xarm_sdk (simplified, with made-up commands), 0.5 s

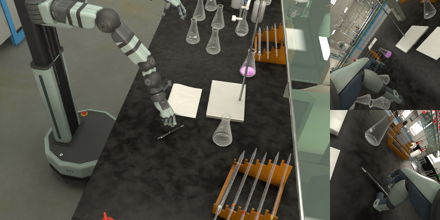R 621 -343 845, -1 -1 -100, 73 -69 0, 20, tips 13 16 90, 14 62 91, 5 36 62, -8 34 56. L 546 139 1082, 0 0 -100, -100 0 0, 81, tips 13 10 103, 18 -89 104, 3 -89 105, -11 -90 102. Camera 810 -1316 1868, -15 71 -69, 98 21 1
right.set_servo_cartesian([620.9, -343.3, 844.7, -179.9, 0.6, 46.7])
right.set_gripper_position(214)
right.move_thumb(13.3, 16.1, 90.0)
right.move_index(13.7, 62.0, 91.2)
right.move_middle(5.3, 36.1, 62.1)
right.move_ring(-8.2, 33.8, 55.5)
left.set_servo_cartesian([545.5, 138.6, 1081.6, 179.9, 0.0, -90.0])
left.set_gripper_position(850)
left.move_thumb(12.6, 10.3, 103.3)
left.move_index(17.8, -89.0, 104.3)
left.move_middle(3.4, -89.5, 105.3)
left.move_ring(-10.6, -90.1, 102.1)

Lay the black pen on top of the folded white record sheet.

right.set_servo_cartesian([638.4, -353.5, 796.5, -179.8, 0.6, 49.6])
right.set_gripper_position(186)
right.move_thumb(13.8, 18.2, 90.4)
right.move_index(13.7, 60.7, 91.4)
right.move_middle(5.2, 36.0, 62.8)
right.move_ring(-8.2, 33.8, 56.0)
left.set_servo_cartesian([546.0, 138.2, 1081.3, 179.9, 0.0, -90.1])
